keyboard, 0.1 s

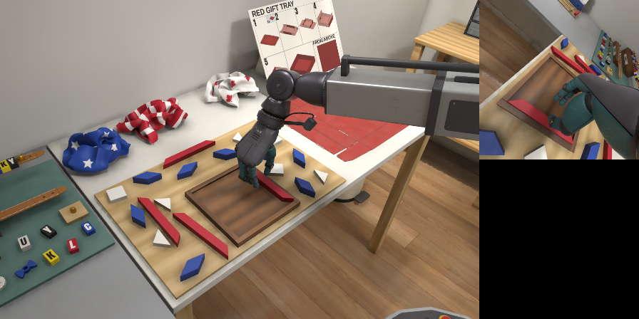R 76 628 693, 15 98 13, -73 20 -65, 30, tips 15 25 122, 24 70 123, 7 70 123, -9 32 78, -18 32 70. Base. Camera 1492, 3 64 77, 100 -4 0

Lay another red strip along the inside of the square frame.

> a14 r3 s15 k1 q1 j1
